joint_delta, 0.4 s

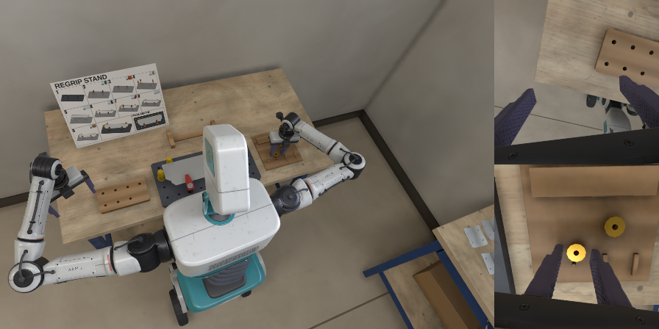R joints 102 87 -109 113 -93 83 -143, 362 -442 17, 0 0 -100, -21 -98 0, 42. L joints 61 81 -35 113 96 -115 52, 354 422 169, 1 0 -100, 35 -94 0, 128. Torso joints 356. Base. Camera -234 197 1328, 39 -32 -87, -40 -90 15

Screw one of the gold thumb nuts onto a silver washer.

R487497494498492481502500 B500500500
